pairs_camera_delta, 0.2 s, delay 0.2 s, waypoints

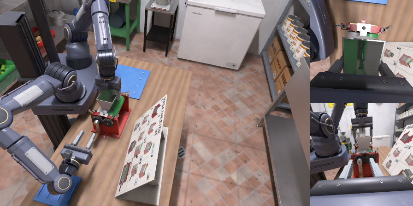R -295 141 888, 23 -70 67, 97 23 -10, 45. L -226 -36 1017, -9 68 73, 97 23 -9, 83. Base. Camera 933, 8 -67 -73

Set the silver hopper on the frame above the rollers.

R: position x=+1 y=+0 z=+1 rotation rx=-0.7 ry=-0.2 rz=-0.1 | L: position x=+0 y=+1 z=+1 rotation rx=+0.1 ry=+0.2 rz=+0.2 grip=-6 | base forward=+0 left=+0 turn_left=+0.0
